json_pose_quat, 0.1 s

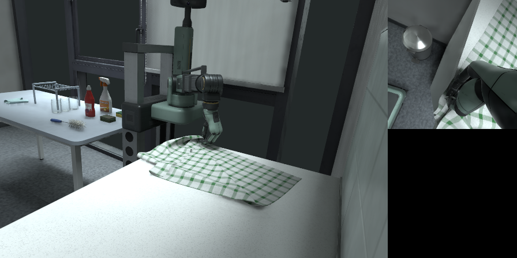R 435 -442 934, -56 13 -82, 80 -18 -57, 0, tips 15 44 121, 21 57 124, 4 56 124, -13 53 122. Camera 869 -1353 1292, -45 84 -30, 87 49 7
{"arm": {"position": [0.435, -0.442, 0.934], "rotation": [0.236, -0.745, -0.595, 0.186], "gripper": 0.000, "thumb": [0.015, 0.044, 0.121], "index": [0.021, 0.057, 0.124], "middle": [0.004, 0.056, 0.124], "ring": [-0.013, 0.053, 0.122]}}

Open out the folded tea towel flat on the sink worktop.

{"arm": {"position": [0.437, -0.443, 0.933], "rotation": [0.228, -0.747, -0.597, 0.181], "thumb": [0.016, 0.051, 0.118], "index": [0.021, 0.049, 0.121], "middle": [0.004, 0.054, 0.123]}}
